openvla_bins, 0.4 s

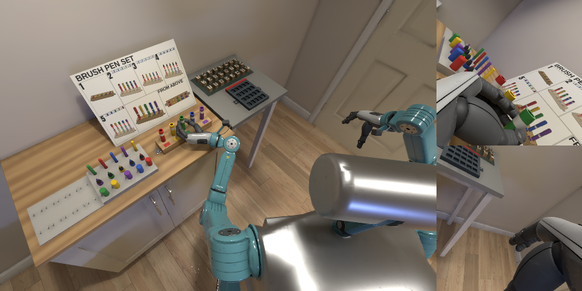R 521 -49 801, -6 56 83, -10 -83 55, 96, tips 15 -12 123, 21 106 124, 4 106 125. L -146 -94 853, -61 -68 41, 79 -48 38, 13, tips 16 -33 124, 22 -60 125, 5 -60 125. Base. Camera 742, 6 -56 -82

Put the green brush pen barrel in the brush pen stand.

128 128 128 128 128 128 255 128 128 128 128 128 128 128 128 128 128 132 133 128 128 128 0 128 128 128 128 128 128 128 128 128 128 128 128
